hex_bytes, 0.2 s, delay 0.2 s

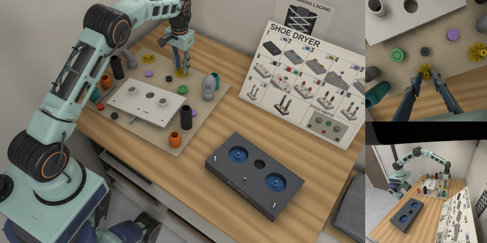R -37 903 942, 0 100 0, -78 0 62, 31. Base. Camera 1746, -3 81 59, 100 4 0

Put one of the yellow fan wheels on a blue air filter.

800800800800800800F11800800800
